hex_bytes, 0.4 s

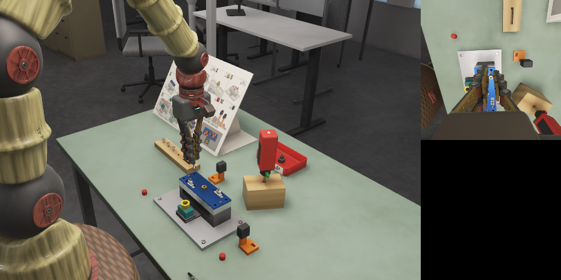R -51 595 928, -1 100 -1, 80 1 60, 10. Camera 735, 0 51 86, 100 0 0

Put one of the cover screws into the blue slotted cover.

7FA7F7871800800800F26
